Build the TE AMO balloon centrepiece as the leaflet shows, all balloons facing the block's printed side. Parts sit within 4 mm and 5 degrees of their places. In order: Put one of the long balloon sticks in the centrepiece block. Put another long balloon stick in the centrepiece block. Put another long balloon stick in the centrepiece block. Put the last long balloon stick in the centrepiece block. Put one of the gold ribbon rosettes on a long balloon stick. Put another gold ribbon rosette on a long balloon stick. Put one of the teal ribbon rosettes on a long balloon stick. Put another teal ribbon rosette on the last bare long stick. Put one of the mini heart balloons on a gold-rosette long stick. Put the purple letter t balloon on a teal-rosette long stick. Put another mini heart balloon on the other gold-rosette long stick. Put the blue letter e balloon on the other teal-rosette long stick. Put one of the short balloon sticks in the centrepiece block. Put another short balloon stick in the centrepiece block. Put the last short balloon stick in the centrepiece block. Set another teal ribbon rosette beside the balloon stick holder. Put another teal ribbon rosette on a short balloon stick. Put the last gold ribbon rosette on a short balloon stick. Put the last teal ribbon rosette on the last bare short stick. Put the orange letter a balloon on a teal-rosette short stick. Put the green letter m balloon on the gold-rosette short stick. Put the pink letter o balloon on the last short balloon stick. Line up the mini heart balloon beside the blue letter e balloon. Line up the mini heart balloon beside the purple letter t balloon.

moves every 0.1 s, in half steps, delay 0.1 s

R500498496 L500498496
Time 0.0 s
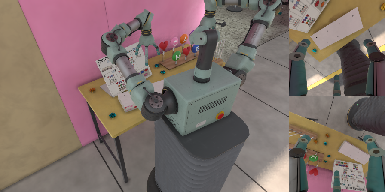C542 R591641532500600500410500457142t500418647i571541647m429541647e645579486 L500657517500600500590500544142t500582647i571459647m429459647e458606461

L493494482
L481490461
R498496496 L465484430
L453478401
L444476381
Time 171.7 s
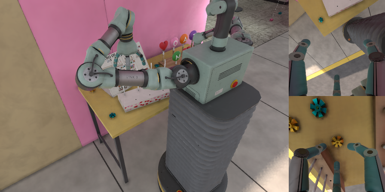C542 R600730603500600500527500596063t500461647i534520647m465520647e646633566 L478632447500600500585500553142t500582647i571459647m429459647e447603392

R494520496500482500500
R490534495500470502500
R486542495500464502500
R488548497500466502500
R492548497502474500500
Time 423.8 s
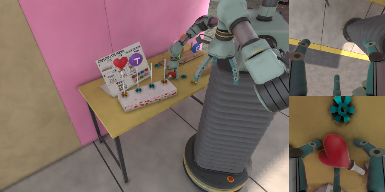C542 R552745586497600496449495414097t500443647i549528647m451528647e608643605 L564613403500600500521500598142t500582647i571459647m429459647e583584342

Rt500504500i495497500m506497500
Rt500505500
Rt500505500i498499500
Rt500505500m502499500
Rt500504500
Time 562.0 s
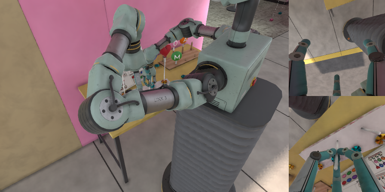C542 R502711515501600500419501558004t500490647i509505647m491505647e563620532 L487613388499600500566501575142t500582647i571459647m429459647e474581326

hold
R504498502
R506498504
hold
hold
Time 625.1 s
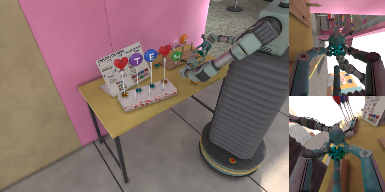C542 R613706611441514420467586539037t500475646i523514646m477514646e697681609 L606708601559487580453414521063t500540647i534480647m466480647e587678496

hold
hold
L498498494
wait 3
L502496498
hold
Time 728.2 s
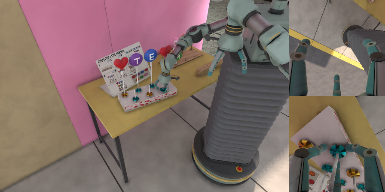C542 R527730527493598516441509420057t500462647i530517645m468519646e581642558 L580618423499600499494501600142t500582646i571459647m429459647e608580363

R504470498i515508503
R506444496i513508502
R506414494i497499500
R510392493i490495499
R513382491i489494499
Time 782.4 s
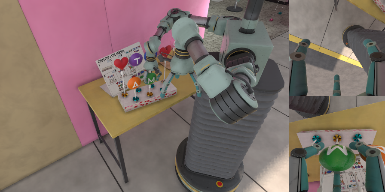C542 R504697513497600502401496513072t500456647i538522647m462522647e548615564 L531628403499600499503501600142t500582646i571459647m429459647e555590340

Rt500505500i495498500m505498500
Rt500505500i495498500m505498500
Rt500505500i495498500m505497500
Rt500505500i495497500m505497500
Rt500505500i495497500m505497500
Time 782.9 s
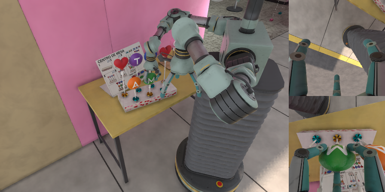C542 R504697513497600502401496513058t500463647i532519647m468519647e548615564 L531628403499600499503501600142t500582646i571459647m429459647e555590340

Rt500505500i495497500m505497500
Rt500505500i495497500m502499500
Rt500502499i497498499m504498499
Rt500503499i496498498m506496498
Rt500502499
hold
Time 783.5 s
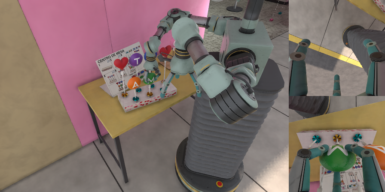C542 R504697513497600502401496513050t500467647i528516647m470517647e548615564 L531628403499600499503501600142t500582646i571459647m429459647e555590340

Ri496500499m505497498
hold
hold
hold
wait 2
R504498502500498498500
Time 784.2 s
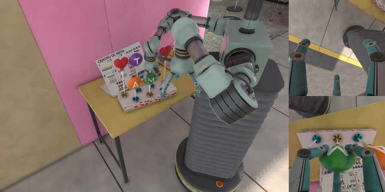C542 R504697513497600502401496513050t500467647i528516646m470517647e548615564 L531628403499600499503501600142t500582646i571459647m429459647e555590340

R506498502
R506500500500498496500
R506502500500498496500
hold
hold
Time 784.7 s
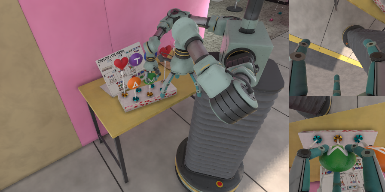C542 R505697513499600502401499511050t500467647i528516646m470517646e548615564 L531628403499600499503501600142t500582646i571459647m429459647e555590340

hold
R504500502
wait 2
R506500504498498500500
R508500503496496498500
R508500503
Ri497501500
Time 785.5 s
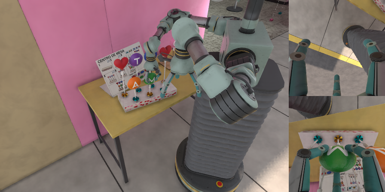C542 R505698513499600501400499510050t500468646i528516646m470517646e548616565 L531628403499600499503501600142t500582646i571459647m429459647e555590340

hold
hold
R502498502498500498500i497500499
R500498502
R498498504498500496500
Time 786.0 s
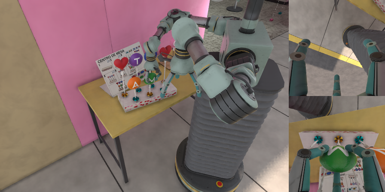C542 R506698513500600500400500509050t500468646i528517646m470517646e548616565 L531628403499600499503501600142t500582646i571459647m429459647e555590340

R496498504498500494500
R496498502498500494500
R494498502498500494500
R496498502498500494500
R494498502498500494500
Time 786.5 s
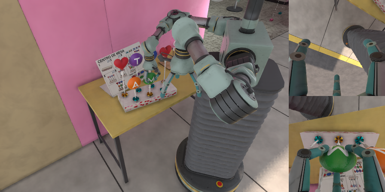C542 R504698514504600499401504509050t500468646i528517646m470517646e548617564 L531628403499600499503501600142t500582646i571459647m429459647e555590340

R496498502
R496498502500500496500
R500498502500500496500
hold
hold
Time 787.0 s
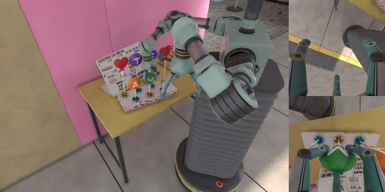C542 R503697514507600498401507509050t500468646i528517646m470517646e547617563 L531628403499600499503501600142t500582646i571459647m429459647e555590340

R502498502
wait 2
Rt500501500m505498500
R502498502i498500500m504499500
Rt500500499i499500500
hold
Rt500499500m503499499
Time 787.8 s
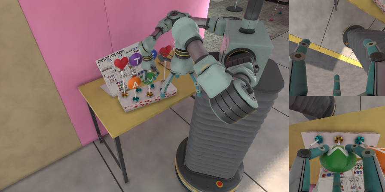C542 R503697514508600498401508509050t500468646i528517646m470517647e547618563 L531628403499600499503501600142t500582646i571459647m429459647e555590340

hold
Ri499500500
Rm502499500
Ri499500500m501500500
Rt500499500i500501500m499500500
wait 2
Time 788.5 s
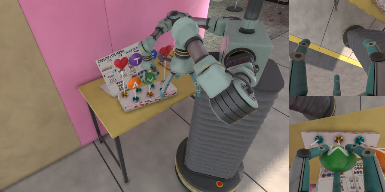C542 R503697514508600498401508509052t500467646i529517646m470517647e547618563 L531628403499600499503501600142t500582646i571459647m429459647e555590340

R502498502t500499500i502501500m499501500
Rt500497500i504502500m497502500
Rt500491500i509505500m492505500
Rt500491500
hold
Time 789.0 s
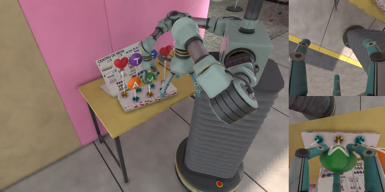C542 R503698514508600498401508509060t500462646i533519647m466519647e547618563 L531628403499600499503501600142t500582646i571459647m429459647e555590340

hold
hold
hold
hold
hold
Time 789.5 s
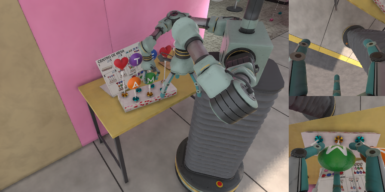C542 R503698514508600498401508509072t500456646i538522646m461522647e547618563 L531628403499600499503501600142t500582646i571459647m429459647e555590340

hold
hold
hold
R502478502
R502458500
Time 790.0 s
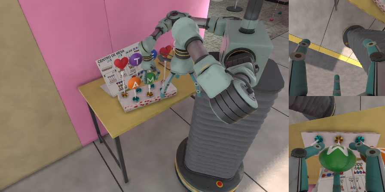C542 R503698514508600498401508509072t500456646i538522646m461522647e547618563 L531628403499600499503501600142t500582646i571459647m429459647e555590340

R504436498
R506424494
R507422491
R509430489
R507450491
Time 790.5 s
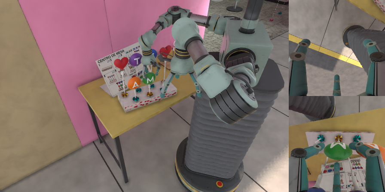C542 R503686513507600498401508509072t500456646i538522646m461522647e548610563 L531628403499600499503501600142t500582646i571459647m429459647e555590340

R506472496
hold
hold
hold
hold
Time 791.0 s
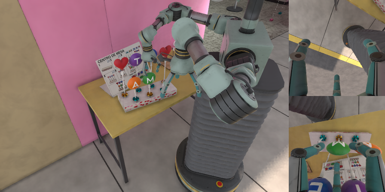C542 R504680512508600498401508509072t500456646i538522646m461522647e548605562 L531628403499600499503501600142t500582646i571459647m429459647e555590340

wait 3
R516476499
R532450496
R550418495500498502500
R566400498500496502500
R575388509500496502500
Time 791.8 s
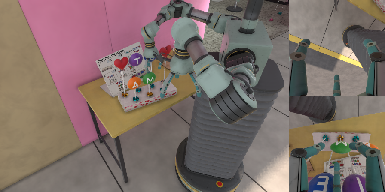C542 R509672511507600498401507509072t500456646i538522646m461522647e550600564 L531628403500600499503501600142t500582646i571459647m429459647e555590340

R582388523500496502500t500499500i501500500e555424543
R587398544500496500500
R592410564500494500500t500498500i501501500m499501500
R594424582500494500500i501501500
R592438596i501501500
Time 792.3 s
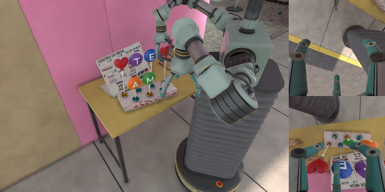C542 R525652518505600498400505505074t500455646i539522646m461522647e562585574 L531628403499600499503501600142t500582646i571459647m429459647e555590340

R587452609500496500500
R584466619500496500500t500499500i501501500m499501500
R576480625500496502500
R569494630500496502500t500499500i502501500m498501500
R563506630502496500500
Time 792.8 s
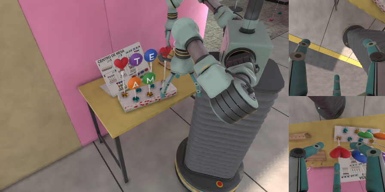C542 R542644540504600498400504502076t500454646i540523646m460523647e585581591 L531628403499600499503501600142t500582646i571459647m429459647e555590340

R557514631502496500500t500499500
R555520629502496500500
R552526627500496502500t500499500
R550532627500496502500
R545538629502496502500t500499500i501500500m499500500
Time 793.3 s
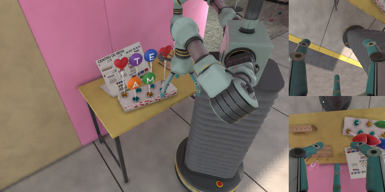C542 R553647567503600498400503499079t500453646i541524646m459524647e608592605 L531628403499600499503501600142t500582646i571459647m429459647e555590340

R541542630502496500500
R535546630502496500500t500499500
R530548628m499501500
R526550629502498502500t500499500i501501500
R524552627502498502500
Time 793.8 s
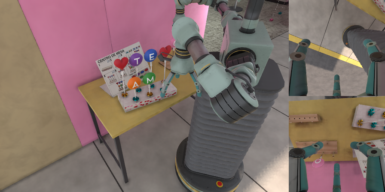C542 R560657593502600498400502497080t500452646i542524646m458524647e626605610 L532628403499600499503501600142t500582646i571459647m429459647e555590340

R522552627502496502500
R518552627
R516552627
R514554627502498502500
R510556626
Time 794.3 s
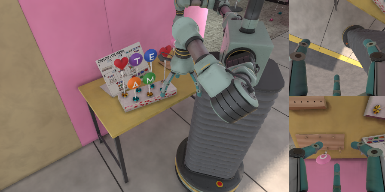C542 R564668619502600498400502495082t500451646i542525646m458525647e633613611 L532628403499600499503501600142t500582646i571459647m429459647e555590340

R506558626502496502500
R502558628
R498558626502496502500
R492556621
R491548603504498504500
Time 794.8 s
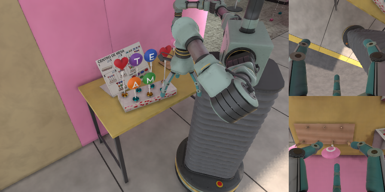C542 R566680646501600498400501493082t500451646i542525646m458525647e627616611 L532628403499600499503501600142t500582646i571459647m429459647e555590340

R491538583
R495522550
R496510524
hold
hold
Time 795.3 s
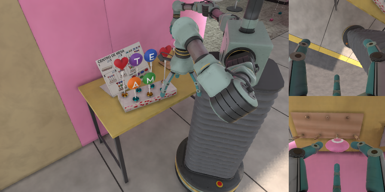C542 R564687660500600499400500492082t500451646i542525646m458525647e614619610 L531628403499600499503501600142t500582646i571459647m429459647e555590340

hold
hold
hold
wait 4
R504494494
R503494492
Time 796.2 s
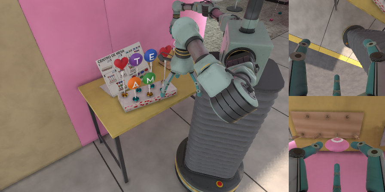C542 R564687660500600500400500492082t500451646i542525646m458525647e614619610 L532628403499600499503501600142t500582646i571459647m429459647e555590340

hold
hold
hold
R500514498
R498534496
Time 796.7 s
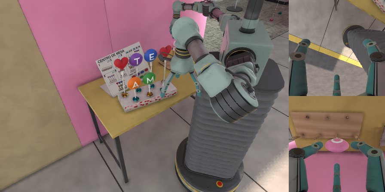C542 R564687659500600500400500492082t500451646i542525646m458525647e615619610 L532628403499600499503501600142t500582646i571459647m429459647e555590340

R498550496500502500500e476516498
R498554496
R500554498500502500500
R502552498
R502548496
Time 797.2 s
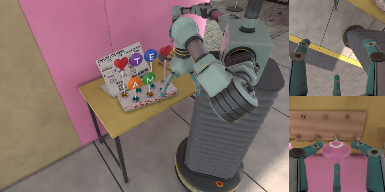C542 R563697659500600500400500493082t500451646i542525646m458525647e612622610 L531628403499600499503501600142t500582646i571459647m429459647e555590340

R502542496
R502528498500500500500
hold
hold
Rt500504500i496498500m504498500
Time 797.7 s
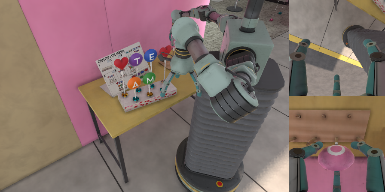C542 R563705659500600499400500493082t500451646i542525646m458525647e609626609 L532628403499600499503501600142t500582646i571459647m429459647e555590340

R502496496t500505500i496497500m504497500
Rt500505500i496497500m504497500
Rt500505500i496497500m504497500
R502496498t500505500i496498500m504498500
Rt500505500i496498500m505498500
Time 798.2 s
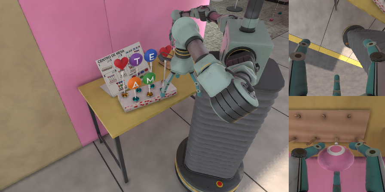C542 R563705659500600499400500493070t500457646i538521646m463521647e609626609 L532628403499600499503501600142t500582646i571459647m429459647e555590340

Rt500505500i496498500m505498500
Rt500505500i496498500m504497500
Rt500505500i496498500m504497500
Rt500505500i496498500m504497500
Rt500504500i496498500m505497500
